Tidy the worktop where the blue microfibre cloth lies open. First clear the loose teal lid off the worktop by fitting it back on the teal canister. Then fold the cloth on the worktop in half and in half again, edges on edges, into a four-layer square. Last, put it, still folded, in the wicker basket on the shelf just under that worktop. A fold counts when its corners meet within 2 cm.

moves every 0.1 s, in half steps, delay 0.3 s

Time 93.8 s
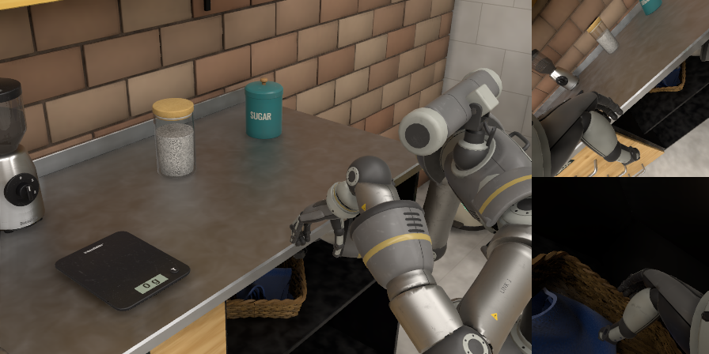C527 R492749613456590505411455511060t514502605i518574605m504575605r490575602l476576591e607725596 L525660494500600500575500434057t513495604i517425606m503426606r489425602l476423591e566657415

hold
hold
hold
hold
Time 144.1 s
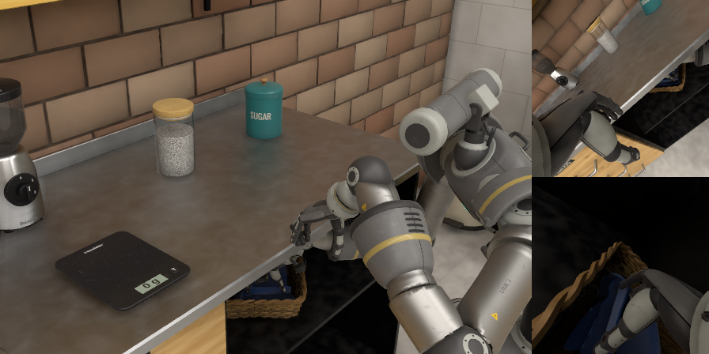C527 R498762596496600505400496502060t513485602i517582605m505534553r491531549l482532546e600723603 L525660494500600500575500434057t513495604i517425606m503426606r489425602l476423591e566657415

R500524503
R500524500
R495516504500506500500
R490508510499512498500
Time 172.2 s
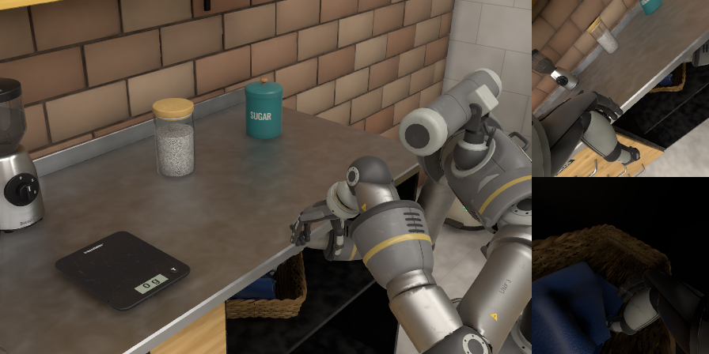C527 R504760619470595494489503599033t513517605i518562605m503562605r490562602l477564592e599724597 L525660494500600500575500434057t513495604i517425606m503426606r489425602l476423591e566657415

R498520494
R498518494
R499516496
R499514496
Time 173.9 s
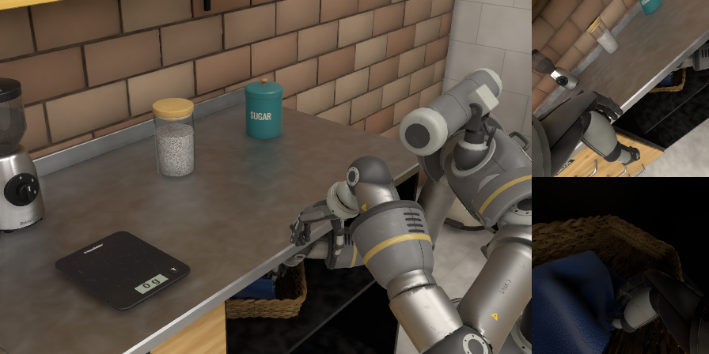C527 R503767615470595492489505599020t513523604i518555606m503557605r490557602l476557592e599724596 L525660494500600500575500434057t513495604i517425606m503426606r489425602l476423591e566657415

R500500493t500504500i500494500m500495500r500496500l500495500
R500500493t500504500i500493499m500494500r500496500l500495500
R501500494t499505500i500492499m500494500r500496500l500495500
R500502497t499506500i500492498m500493499r500496500l500495500
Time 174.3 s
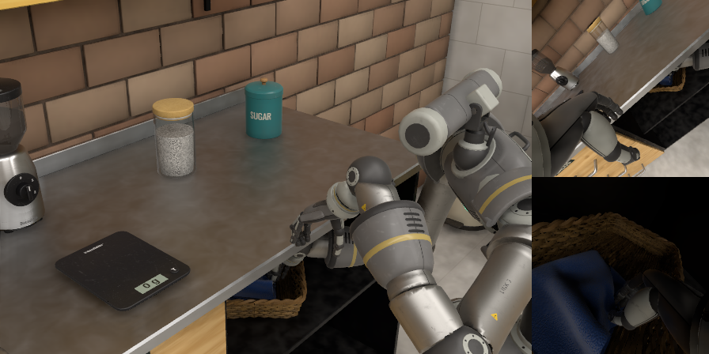C527 R503767614470595489489508599012t513526604i518548606m503552606r490552602l477550592e599725596 L525660494500600500575500434057t513495604i517425606m503426606r489425602l476423591e566657415

Rt499507499m500493499r500496500l500495500
Rt499503499m500493499r500496500l500495500
Ri499498499m500493499r500496500
Rt500506498i499497499m501496498r500495500
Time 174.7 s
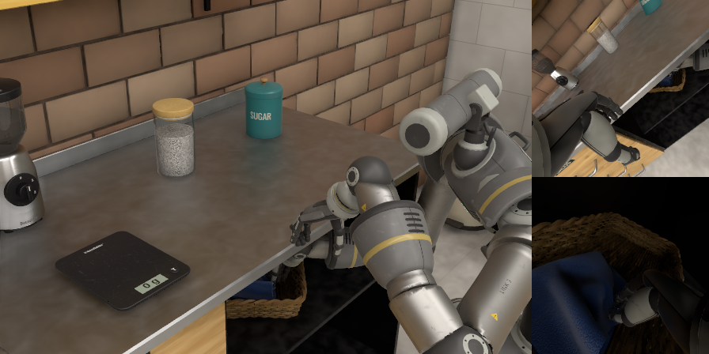C527 R503767613470595489489508599006t513527606i518544606m503547606r490547602l476544592e599725595 L525660494500600500575500434057t513495604i517425606m503426606r489425602l476423591e566657415

Rt500512497i499495498r500494500
R500502500t501517495i499492497m501496497
R498498504t501520494i499490496m500495497
R499492508
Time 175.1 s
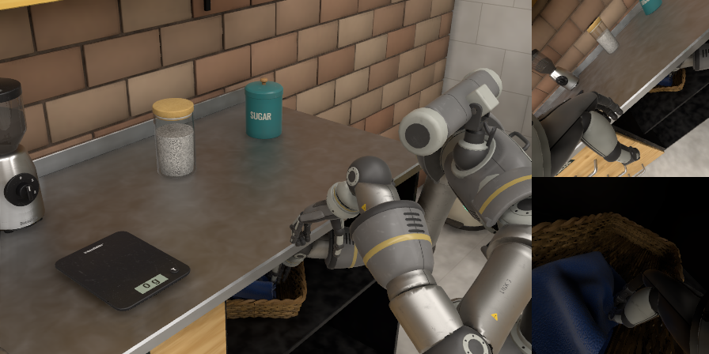C527 R503767613470595489489508599005t513526605i518544606m503544607r490541602l476540592e599725595 L525660494500600500575500434057t513495604i517425606m503426606r489425602l476423591e566657415

R498490511503500500500
R497490510504500499500
R496490508504500499500
R497490507503500500500
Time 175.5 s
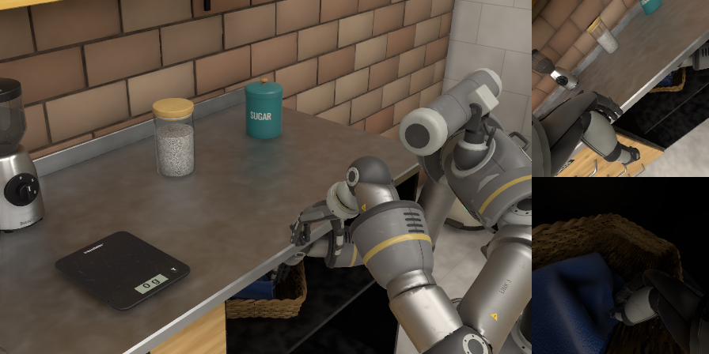C527 R503766614470595489489508599000t513530605i519544606m503542605r490538602l476540592e599725596 L525660494500600500575500434057t513495604i517425606m503426606r489425602l476423591e566657415

R499494506
R500496503501500502500
hold
R500500500
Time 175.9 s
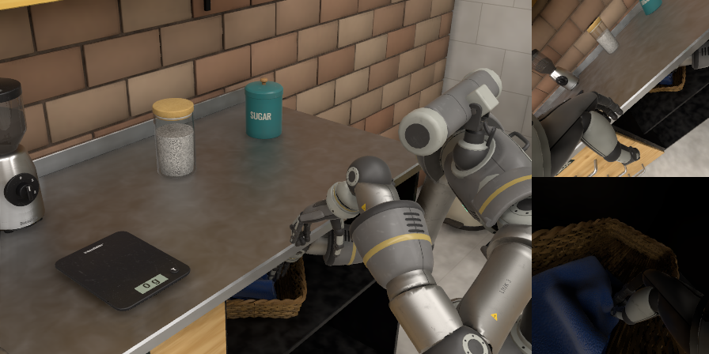C527 R503764616470595491489506599000t512532605i519544606m503540604r490538602l476540592e599724597 L525660494500600500575500434057t513495604i517425606m503426606r489425602l476423591e566657415

R500502500
R502506496
R501508492
R502510489
R502510489
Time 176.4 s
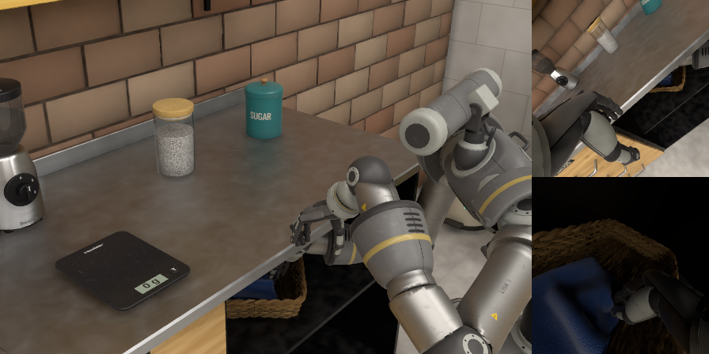C527 R503764616470595492489505599000t511533604i519544606m503540604r490538602l476540592e599724597 L525660494500600500575500434057t513495604i517425606m503426606r489425602l476423591e566657415

R503512490499500498500
R503510490
R503506493
hold
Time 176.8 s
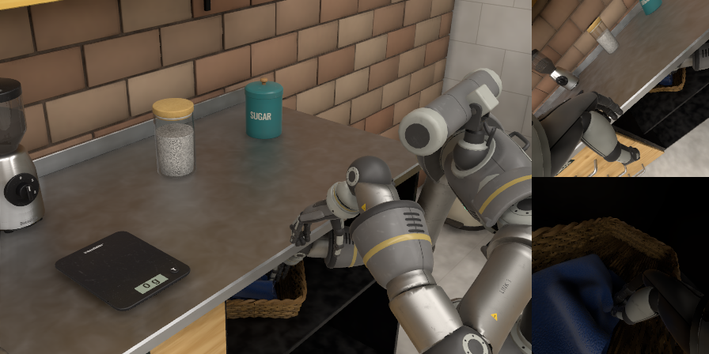C527 R503766614470595492489505599000t511533604i519544606m503540604r490538602l476540592e599725595 L525660494500600500575500434057t513495604i517425606m503426606r489425602l476423591e566657415

hold
hold
Rm500503500r500503500l499502500
hold
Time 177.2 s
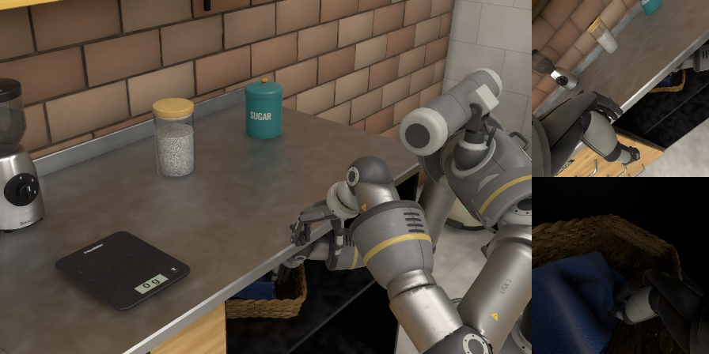C527 R504767613470595491489506599000t511533604i519544606m503540604r490538602l476540592e599725595 L525660494500600500575500434057t513495604i517425606m503426606r489425602l476423591e566657415

Rm500503500
Rm501503500r500503500l499503501
Rm501503500l499504501
Rm500503500r500503500
Rm500503500r501503500l500503500
Rm500503500l499503500
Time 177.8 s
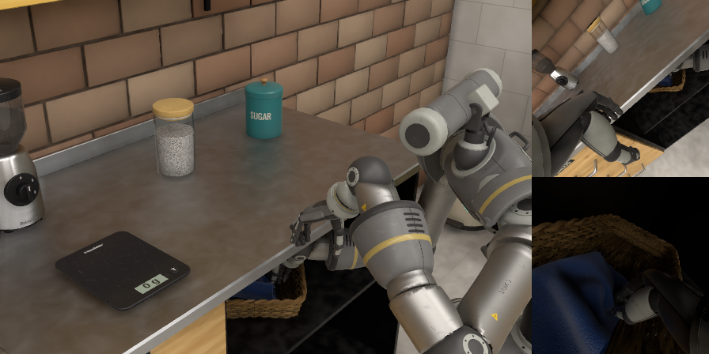C527 R504767613470595491489506599000t511533604i519544606m503544604r490541602l475542592e599725595 L525660494500600500575500434057t513495604i517425606m503426606r489425602l476423591e566657415

Rm500503500r501503500l499504501
Rm500503500r500503500l499505501
Rm500503500r500503500
Rm500504501r500503500l500503500
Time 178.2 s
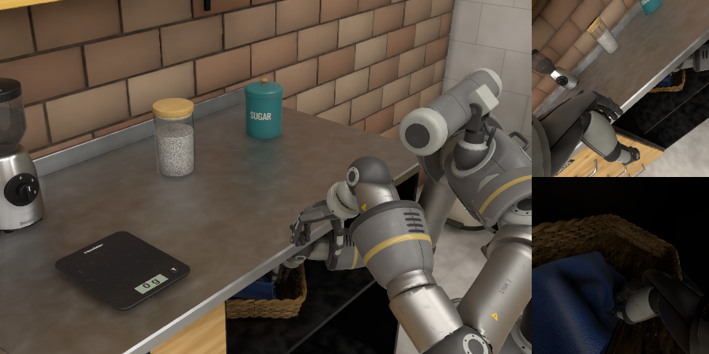C527 R504767613470595491489506599000t510534604i519544606m504547603r491545602l474547593e599725595 L525660494500600500575500434057t513495604i517425606m503426606r489425602l476423591e566657415

Rm500504501r500503500l500503500
Rm500504501r500503500l500504500
Rm500504501r500503500l500504500
Rm500504501r500503500l500504500
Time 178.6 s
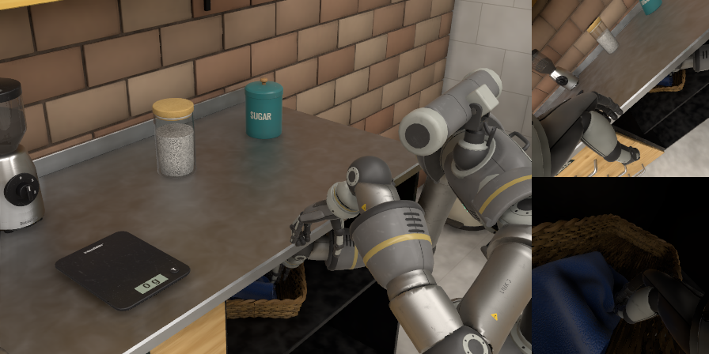C527 R504767613470595491489506599000t510538602i519543606m504551604r491548602l473552594e599725595 L525660494500600500575500434057t513495604i517425606m503426606r489425602l476423591e566657415

Rm500504500r500503500l500504500
Rm500504500r500504500l500504500
Rm500504500r499504500l501504500
Rm500504500r499504500l501504500
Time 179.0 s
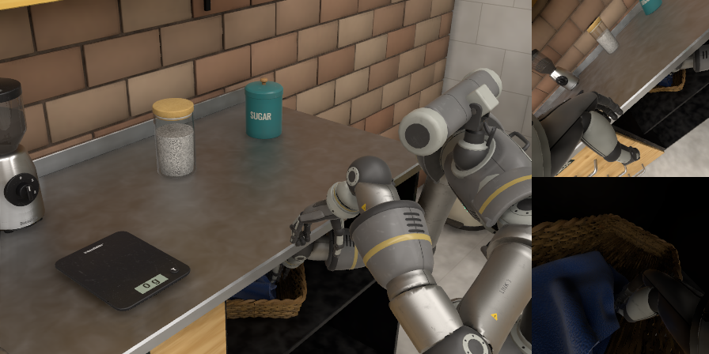C527 R504767613470595491489506599000t510541601i518539604m504556605r491552602l473556594e599725595 L525660494500600500575500434057t513495604i517425606m503426606r489425602l476423591e566657415

Rm500504500r500504501l501503499
Rm500505500r500505501l501503499
Rt503485503i500509501m500489500r500494500l502493499
R500498503t503482503i499520500m500491500r499496500l502495499
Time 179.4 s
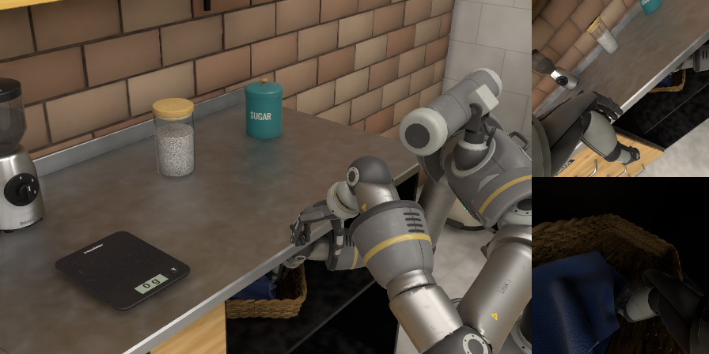C527 R504767613470595491489506599000t510542601i518539604m504561605r490557602l474562594e599725595 L525660494500600500575500434057t513495604i517425606m503426606r489425602l476423591e566657415

R501496504t503480503i500520501m500497500r499500500l502499499
R502496506t501485501i500516500m500506500r500507500l501506499
R502500506i500507500
R499502506i500503500
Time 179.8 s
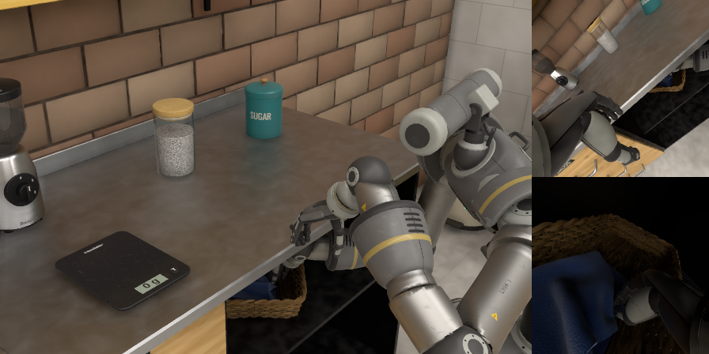C527 R504767613470595491489506599007t512532603i518547605m504556605r490555602l476558592e599725595 L525660494500600500575500434057t513495604i517425606m503426606r489425602l476423591e566657415

R497502507l500501500
R497500507501500502500
R499500506
R499502506
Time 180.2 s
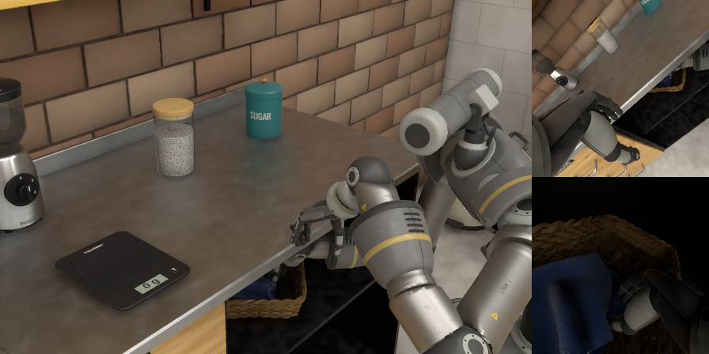C527 R504767614470595491489506599031t512518604i518562605m504561605r490562602l477564591e600725595 L525660494500600500575500434057t513495604i517425606m503426606r489425602l476423591e566657415

R500502507
R500500507
R499500506
hold
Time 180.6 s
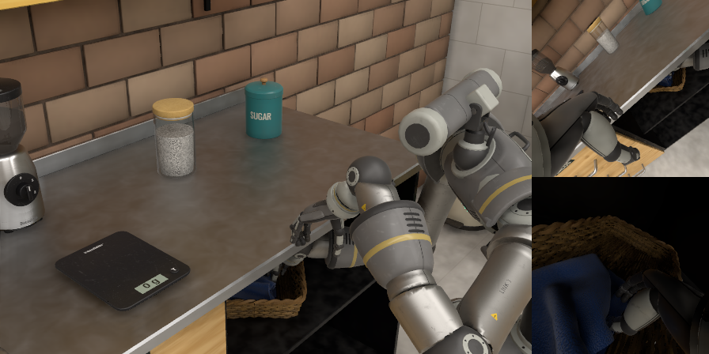C527 R503767615470595492489505599032t512517604i518562605m504562605r490562602l477564591e599725596 L525660494500600500575500434057t513495604i517425606m503426606r489425602l476423591e566657415

R500498503
R504490505e503498510
R506484508502500499500
R505482511
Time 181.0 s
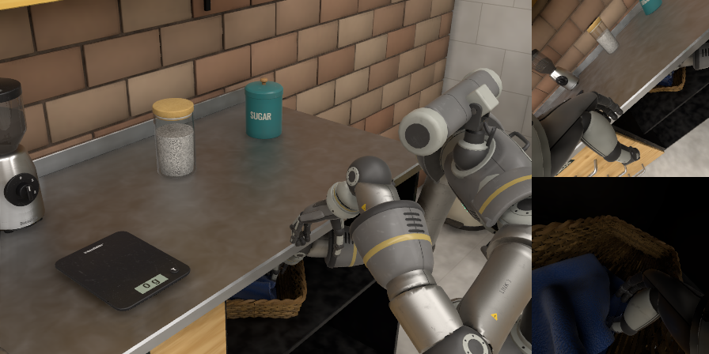C527 R503767617470595492489505599032t512517604i518562605m504562605r490562602l477564591e599724596 L525660494500600500575500434057t513495604i517425606m503426606r489425602l476423591e566657415

R505480511
R505480511501500502500
R506484508
hold
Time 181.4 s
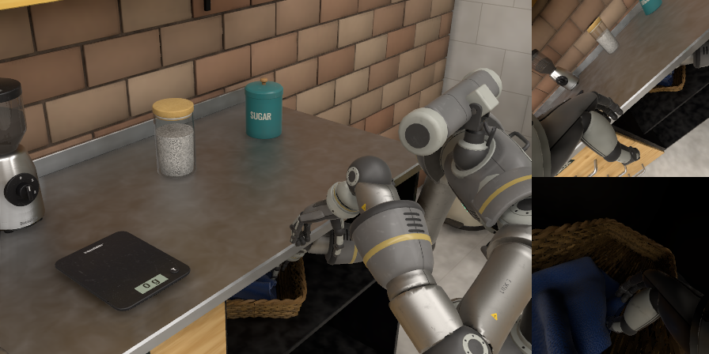C527 R504764618470595492489505599032t512517604i518562605m504562605r490562602l477564591e600724598 L525660494500600500575500434057t513495604i517425606m503426606r489425602l476423591e566657415

R500498500502500499500
hold
R500500500
hold
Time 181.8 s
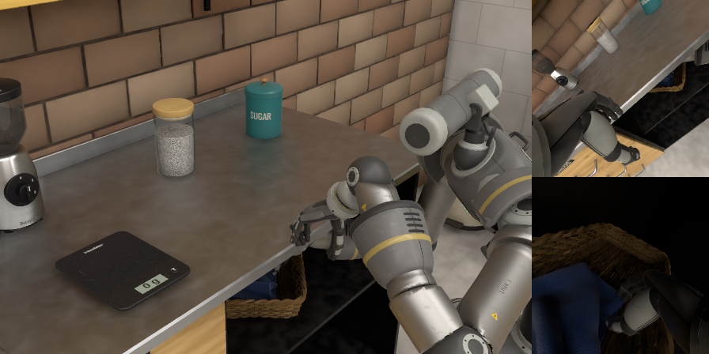C527 R505761620469595493489504599032t512517604i518562605m504562605r490562602l477564591e601724600 L525660494500600500575500434057t513495604i517425606m503426606r489425602l476423591e566657415

R500500497502494499500
R500502490506480495500e508500501
R500502483511466492500e513502498
R501502477517452490500e519504496
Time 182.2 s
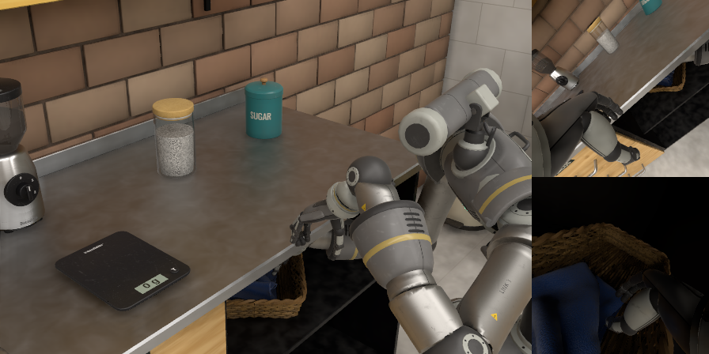C527 R505761620470595494489503599032t512517604i518562605m504562605r490562602l477564591e601724599 L525660494500600500575500434057t513495604i517425606m503426606r489425602l476423591e566657415

R503502473521442488500e525504497
R503502470525436487500e528502495
R505500469531436488500e528500495
R506498471532440489500e529500496
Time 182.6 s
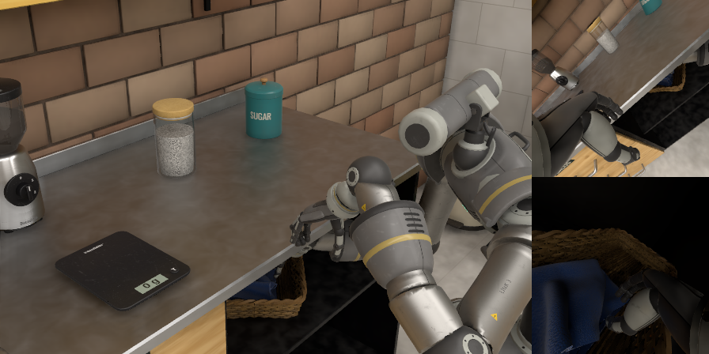C527 R505761617476597495467497594032t512517604i518562605m504562605r490562602l477564591e604724599 L525660494500600500575500434057t513495604i517425606m503426606r489425602l476423591e566657415

R506498474529446492500e525502497
R505498479525458494500e520500498
R503496488518470497500e513500498
R501498494509484499500
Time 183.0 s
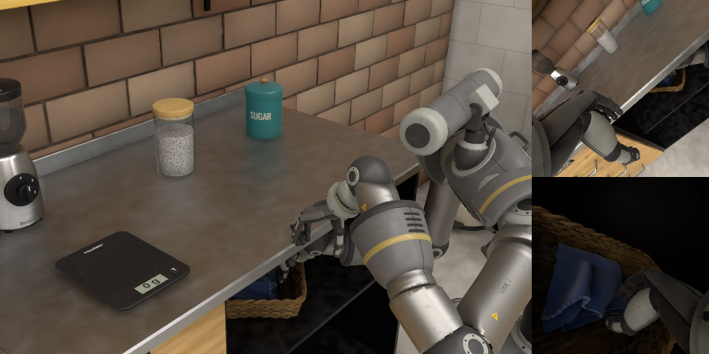C527 R507761611485599507428484567032t512517604i518562605m504562605r490562602l477564591e610724598 L525660494500600500575500434057t513495604i517425606m503426606r489425602l476423591e566657415

hold
hold
R500498500500500500500
hold
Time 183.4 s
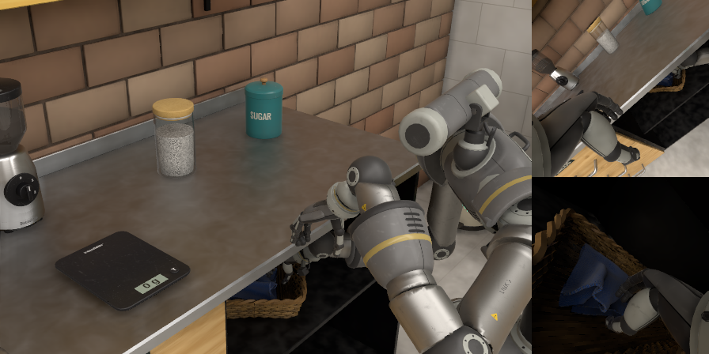C527 R507761608486598517414479546032t512517604i518562605m504562605r490562602l477564591e613725598 L525660494500600500575500434057t513495604i517425606m503426606r489425602l476423591e566657415

R500502500t500503500i500498500m500497500r500497500l500497500
R502510499t500504500i500496500m500496500r500496500l500496500
R500514497502498499500t500501500i500498500m500499500
R500516497t501507499i500497500m500499500
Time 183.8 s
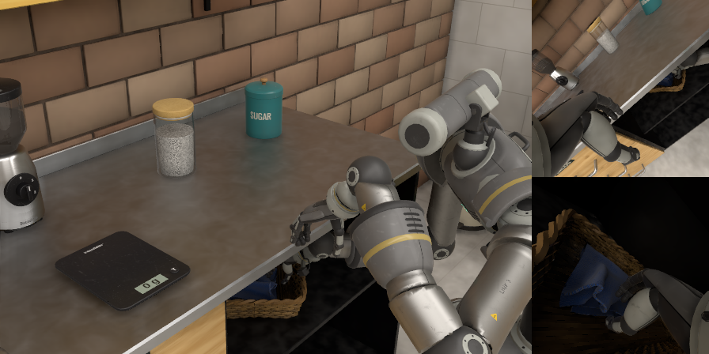C527 R507761608486597517414479546032t512517604i518562605m504562605r490562602l477564591e613725598 L525660494500600500575500434057t513495604i517425606m503426606r489425602l476423591e566657415

R499516498502498499500t500499500i500501500
R498516497t500502500i500499500r500498500l500498500
R498516497500498500500t501509498i500495499m500497499r500495500l500495500
R500516497500498500500t500500501i500499500m500499500r500500499l501500500
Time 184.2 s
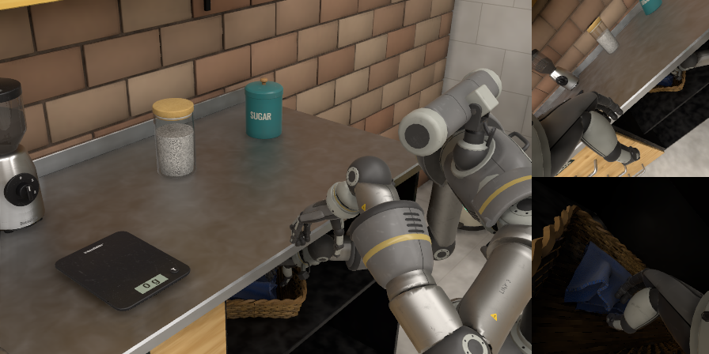C527 R507764608486597518413479545024t513522604i518558605m504559605r490558602l477560591e613725598 L525660494500600500575500434057t513495604i517425606m503426606r489425602l476423591e566657415

R500514497502498499500r500502500l500502500
R500510497t499495501
Rl500501500
hold
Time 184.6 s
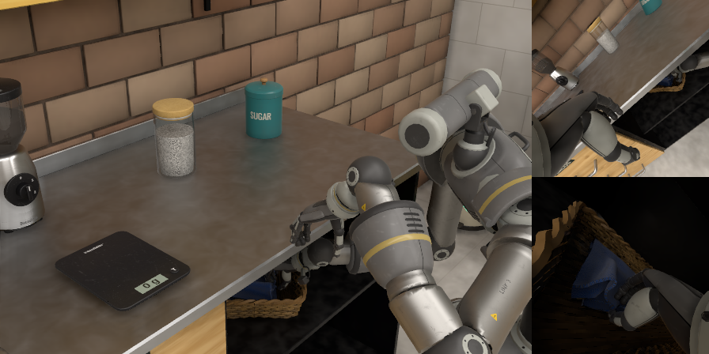C527 R507767607486597518412479543020t513525604i518557605m504557605r490556602l477558592e613725597 L525660494500600500575500434057t513495604i517425606m503426606r489425602l476423591e566657415

R500500500i500500501
hold
R498498501500498500500
R498494504500494500500
R496494505500492500500
R495502506500492500500i500501500
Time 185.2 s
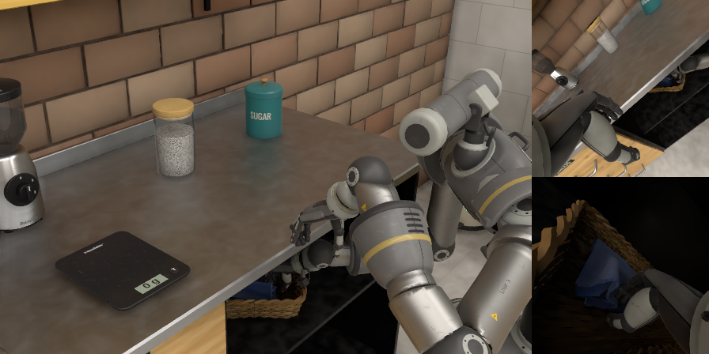C527 R507768607486597519412479543023t513521605i518557606m504557605r490558602l477560592e613725597 L525660494500600500575500434057t513495604i517425606m503426606r489425602l476423591e566657415

R494508505500492500500
hold
hold
Ri500501500
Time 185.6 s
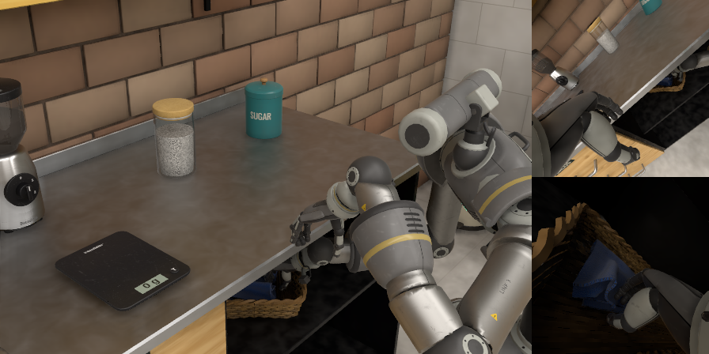C527 R506767608486597518410479539023t513521605i518557606m504557605r490558602l477560592e613724600 L525660494500600500575500434057t513495604i517425606m503426606r489425602l476423591e566657415

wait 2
R497500502t500503500i500497500m500497500r500497500l500497500
R494500502500500503500t500505500i500495500m500495500r500494500l500495500
R492500503t500505500i500495500m500495500l500495500
R494500502499500498500t500505500i500495500m500495500r500494500l500495500
R494498502499500496500t500505500i500495500m500495500r500494500l500495500
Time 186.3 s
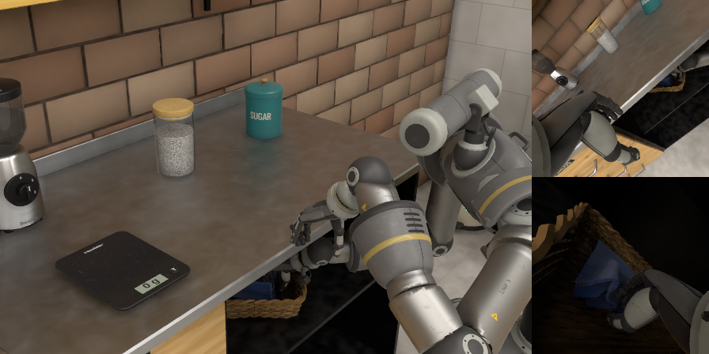C527 R506767608485597518409479537022t513522605i518556605m504556605r490557602l477559592e612724601 L525660494500600500575500434057t513495604i517425606m503426606r489425602l476423591e566657415

R494496502499500496500t500505500i500495500m500495500r500494500l500495500
R494496502499500496500t500505500i500494500m500495500r500494500l500495500
R497498502498500497500t500505500i500494500m500495500r500494500l500495500
R498500501t500506500i500493499m500495500r500494499l500495500
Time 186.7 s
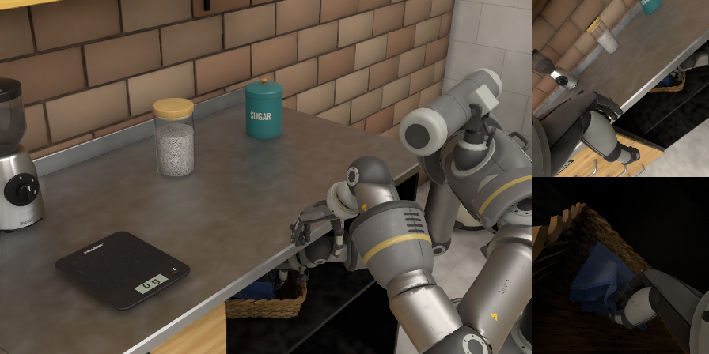C527 R504767608485597517409480537009t513528605i518550606m504550605r490550603l477552592e611724602 L525660494500600500575500434057t513495604i517425606m503426606r489425602l476423591e566657415

R500500500499500498500t500507500i500492498m500495500r500494499l500495500
Rt500509499m500495500l500495500
Rt501509497m500499499l501495500
Rt502518494i498490496m500496498
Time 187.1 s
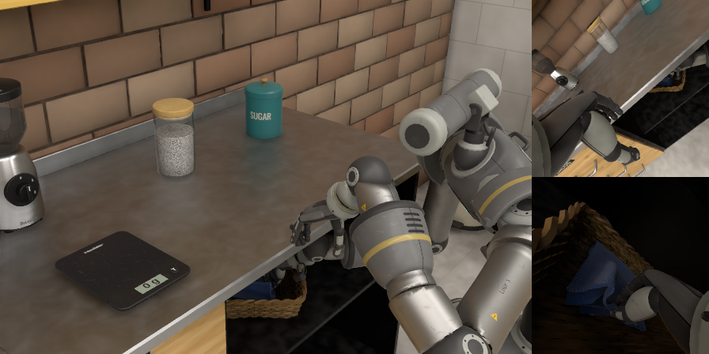C527 R504766609487598516409482537001t513531606i518545606m504543605r490542602l476546592e609724602 L525660494500600500575500434057t513495604i517425606m503426606r489425602l476423591e566657415

R498500501t503524491i498486494m500495497
R499494506t503526491i498485494
R499490508498504501500t504525491
R500486510
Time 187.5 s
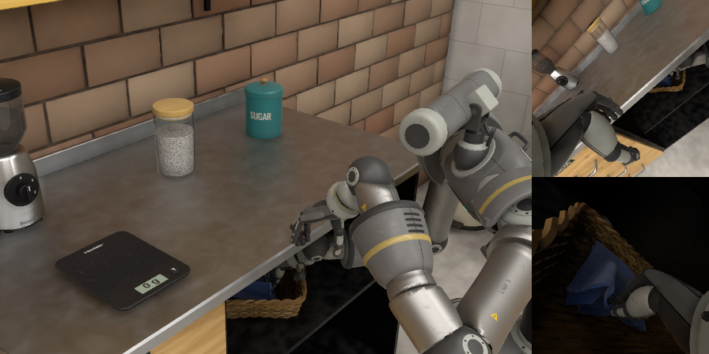C527 R504766609488598516409483537000t512533606i518544606m504540605r490538602l477540592e609724602 L525660494500600500575500434057t513495604i517425606m503426606r489425602l476423591e566657415

R499486508498504501500
hold
R498498501m501497499
hold
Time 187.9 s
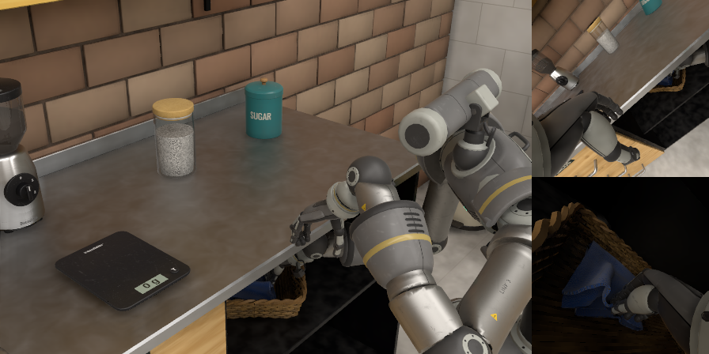C527 R504765610488598515410483539000t512536606i519544606m503538604r490538602l477539592e609723603 L525660494500600500575500434057t513495604i517425606m503426606r489425602l476423591e566657415

hold
hold
R497494507500498500500
R494484519503492500500e498500501
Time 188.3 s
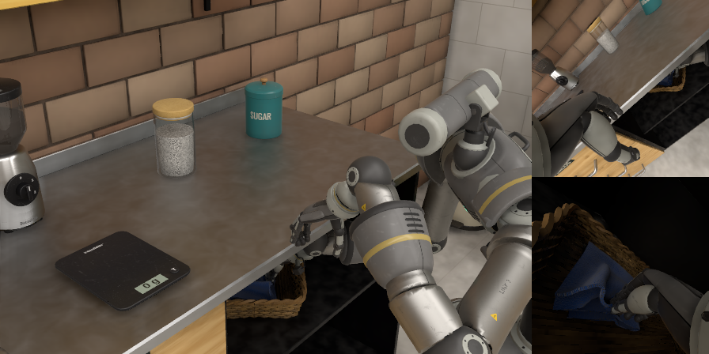C527 R503764611488598515410483540000t512536606i519544606m504538604r490538602l477539592e609723603 L525660494500600500575500434057t513495604i517425606m503426606r489425602l476423591e566657415

R490472534506488501500e498502494
R490466541508486501500e499502491
R493470537508488501500e498500494
R496482522504492502500e499502496
